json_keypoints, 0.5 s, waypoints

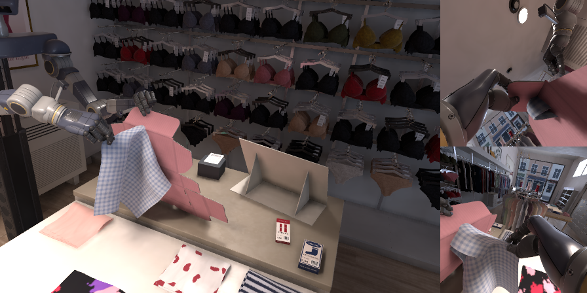R 790 -170 431, 30 52 -80, 93 5 37, 0, tips 15 36 126, 24 50 126, 6 50 125, -10 43 56, -22 42 51. L 776 19 459, 79 -55 -27, -4 40 -92, 0, tips 15 -41 124, 22 -51 125, 6 -56 125, -10 -43 56, -22 -42 51. Base. Camera 1460 -783 820, -40 82 -41, 88 46 7
{"right": {"points": [754.2, -232.3, 526.9, 780.3, -170.6, 426.9, 798.9, -169.7, 434.3], "thumb": [14.8, 35.6, 125.5], "index": [23.5, 50.5, 125.7], "middle": [5.7, 49.5, 124.5], "ring": [-9.8, 43.4, 55.6], "little": [-21.8, 41.5, 50.7]}, "left": {"points": [680.9, 84.7, 491.2, 775.2, 22.6, 449.5, 776.0, 14.6, 467.8], "thumb": [15.2, -40.9, 123.7], "index": [22.3, -51.2, 125.0], "middle": [6.3, -56.1, 125.0], "ring": [-9.9, -42.9, 56.1], "little": [-21.8, -41.6, 50.5]}, "base": [0.0, 0.0, 0.000]}

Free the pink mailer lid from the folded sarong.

{"right": {"points": [754.1, -234.8, 526.8, 780.3, -173.3, 426.6, 798.9, -172.4, 434.0], "thumb": [18.6, 70.5, 109.6], "index": [18.7, 32.9, 117.9], "middle": [4.8, 36.0, 116.9], "ring": [-9.9, 43.6, 55.4], "little": [-21.4, 41.5, 50.7]}, "left": {"points": [681.4, 87.4, 491.6, 775.8, 25.4, 449.9, 776.7, 17.5, 468.2], "thumb": [23.0, -67.6, 110.8], "index": [19.0, -33.2, 116.0], "middle": [5.4, -45.0, 119.3], "ring": [-10.0, -43.1, 56.1], "little": [-21.5, -41.6, 50.4]}}
